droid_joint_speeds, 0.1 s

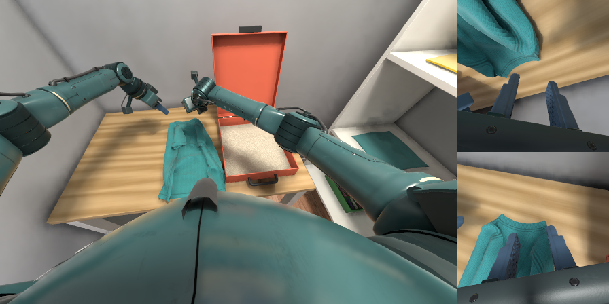R joints 66 -1 -67 51 -139 52 24, 677 69 113, 60 31 -74, 47 -88 1, 36. L joints 82 25 -93 44 102 -58 -31, 686 205 112, 31 -30 -90, 71 70 1, 36. Torso joints 413. Base. Camera 102 -10 532, 60 -8 -80, -13 -99 0

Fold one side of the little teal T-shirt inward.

[0.00, 0.02, 0.00, 0.04, -0.01, 0.01, 0.02, 0.67, 0.01, 0.03, -0.01, 0.05, -0.01, 0.01, 0.03, 0.67, 0.000, 0.000, 0.000, 0.00]
